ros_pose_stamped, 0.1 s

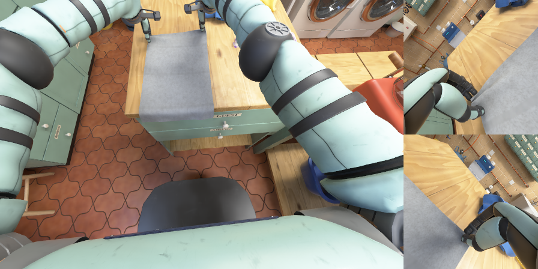R 796 -74 850, 5 1 -100, 100 8 5, 0, tips 12 34 103, 14 48 105, 3 46 104. L 774 142 839, 3 0 -100, -100 -6 -3, 21, tips 12 -22 105, 18 -55 105, 3 -55 105. Base. Head -6 54. Camera 200 -7 1219, 34 -6 -94, -10 -100 3
right_pose: {position: {x: 0.7963, y: -0.0741, z: 0.8502}, orientation: {x: 0.679, y: 0.733, z: 0.020, w: 0.018}}
right_gripper: {position: 0.0003}
right_thumb: {thumb_x: 0.0117, thumb_y: 0.0343, thumb_z: 0.1032}
right_index: {index_x: 0.0137, index_y: 0.0483, index_z: 0.1050}
right_middle: {middle_x: 0.0034, middle_y: 0.0462, middle_z: 0.1044}
left_pose: {position: {x: 0.7740, y: 0.1424, z: 0.8394}, orientation: {x: -0.727, y: 0.686, z: -0.012, w: 0.012}}
left_gripper: {position: 0.0210}
left_thumb: {thumb_x: 0.0120, thumb_y: -0.0216, thumb_z: 0.1047}
left_index: {index_x: 0.0175, index_y: -0.0553, index_z: 0.1052}
left_middle: {middle_x: 0.0035, middle_y: -0.0550, middle_z: 0.1050}
base: {forward: 0.0000, left: 0.0000, turn_left: 0.000}
head: {pan: -0.100, tilt: 0.949}

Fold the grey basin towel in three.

right_pose: {position: {x: 0.7963, y: -0.0738, z: 0.8504}, orientation: {x: 0.679, y: 0.733, z: 0.021, w: 0.018}}
right_gripper: {position: 0.0000}
right_thumb: {thumb_x: 0.0158, thumb_y: 0.0551, thumb_z: 0.0933}
right_index: {index_x: 0.0164, index_y: 0.0326, index_z: 0.0983}
right_middle: {middle_x: 0.0039, middle_y: 0.0412, middle_z: 0.1017}
left_pose: {position: {x: 0.7763, y: 0.1427, z: 0.8394}, orientation: {x: -0.727, y: 0.686, z: -0.013, w: 0.012}}
left_gripper: {position: 0.0279}
left_thumb: {thumb_x: 0.0130, thumb_y: -0.0166, thumb_z: 0.1047}
left_index: {index_x: 0.0175, index_y: -0.0613, index_z: 0.1052}
left_middle: {middle_x: 0.0035, middle_y: -0.0620, middle_z: 0.1050}
